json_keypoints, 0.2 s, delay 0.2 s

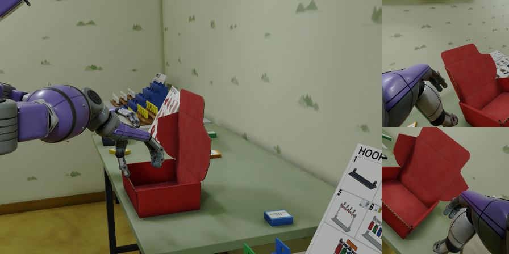R 535 -189 964, 17 3 -98, 96 21 18, 62, tips 15 8 124, 21 85 125, 4 85 125, -13 86 121. L 564 212 966, 52 -48 -71, -70 24 -67, 62, tips 15 -8 124, 21 -86 125, 4 -85 125, -12 -86 121. Base. Camera 344 -1295 1305, 28 94 -21, 96 -29 -3
{"right": {"points": [514.5, -193.0, 1082.0, 495.7, -197.6, 956.7, 574.5, -180.1, 971.0], "thumb": [14.6, 8.4, 124.1], "index": [21.0, 85.3, 125.1], "middle": [3.7, 85.5, 124.8], "ring": [-12.6, 85.8, 121.5]}, "left": {"points": [500.9, 269.1, 1050.7, 534.9, 221.8, 938.0, 592.3, 202.4, 993.5], "thumb": [15.2, -8.3, 124.1], "index": [21.0, -85.7, 125.2], "middle": [4.1, -85.1, 125.2], "ring": [-12.2, -85.8, 121.4]}, "base": [0.0, 0.0, 0.000]}

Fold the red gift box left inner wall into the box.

{"right": {"points": [514.1, -193.5, 1082.1, 495.4, -198.0, 956.8, 574.4, -180.5, 971.3], "thumb": [14.6, 8.3, 124.1], "index": [21.0, 85.5, 125.1], "middle": [3.7, 85.6, 124.9], "ring": [-12.6, 85.9, 121.5]}, "left": {"points": [500.2, 247.3, 1065.2, 524.8, 214.0, 945.3, 592.4, 202.4, 990.6], "thumb": [14.9, -8.5, 124.1], "index": [21.7, -85.4, 125.2], "middle": [3.9, -85.8, 124.9], "ring": [-12.2, -85.9, 121.4]}}
